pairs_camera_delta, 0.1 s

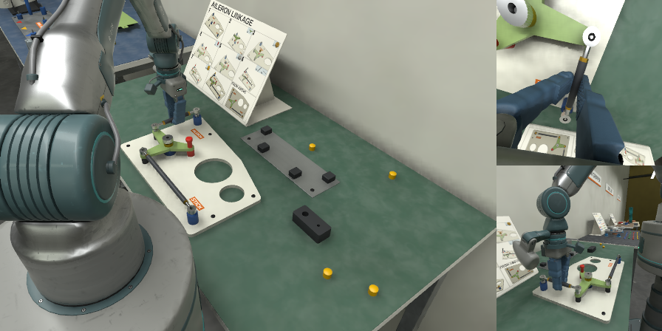R -220 -141 1178, 1 77 64, -58 -51 63, 12. Base. Camera 684, -1 -77 -64

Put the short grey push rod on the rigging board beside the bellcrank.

position x=+1 y=+5 z=+5 rotation rx=+0.0 ry=+0.0 rz=+0.1 grip=-12 | base forward=+0 left=+0 turn_left=+0.0
